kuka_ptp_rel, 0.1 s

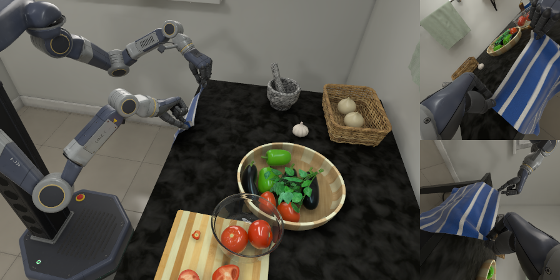R joints 2 49 -49 88 30 -61 -45, 567 108 89, 70 2 -72, 4 100 7, 0, tips 13 40 125, 17 51 126, 6 45 63, -10 43 56, -22 42 51. L joints 62 54 -45 83 69 -76 -32, 569 362 90, 22 -12 -97, -86 44 -25, 0, tips 15 -40 125, 16 -52 126, 6 -45 63, -10 -43 56, -22 -42 51. Torso joints 522. Camera 806 -631 734, -15 72 -68, 98 21 1

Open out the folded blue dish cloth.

R: PTP_REL {A1 -1.14, A2 0.95, A3 0.89, A4 -5.22, A5 0.24, A6 3.76, A7 -0.20}
R: GRIP(0.5)
L: PTP_REL {A1 -2.24, A2 0.09, A3 0.09, A4 -4.51, A5 1.30, A6 4.44, A7 -2.96}
